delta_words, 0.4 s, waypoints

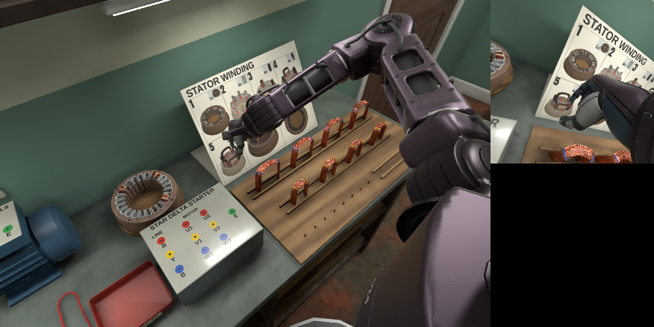R -48 524 529, -16 99 -5, -36 -1 93, 20, tips 12 17 105, 13 62 105, 5 37 62, -8 34 55, -18 33 50. Base. Camera 674, -3 74 67, 100 4 0

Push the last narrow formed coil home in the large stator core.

R right 145 up 2 away 30 tipaway 4 ccw 16 tipright 8t500500500i500500500m501500500r500500500l500500499 B500500500
